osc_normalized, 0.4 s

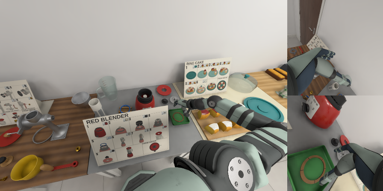R 375 -470 68, 1 -1 -100, 100 3 1, 81, tips 11 -15 101, 18 82 106, 4 94 105, -8 35 49. L 491 263 693, 55 -77 -33, -70 -64 32, 81, tips 13 10 103, 18 -89 104, 3 -89 105, -11 -90 102. Base. Head -28 49. Camera 121 -38 710, 58 -31 -75, -48 -88 0

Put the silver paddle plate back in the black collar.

[0.239, -0.152, 0.088, 0.008, 0.007, -0.421, -1.00, 0.001, 0.007, -0.001, 0.001, 0.007, -0.005, -0.005, 0.010, 0.000, 0.000, 0.000, 0.000, 0.003, 0.000, -0.001, 0.000, 0.000, 0.000, -1.00, 0.000, 0.000, 0.000, 0.000, 0.000, 0.000, 0.000, 0.000, 0.000, 0.000, 0.000, 0.000, 0.000, 0.000, 0.000, 0.000, 0.000]
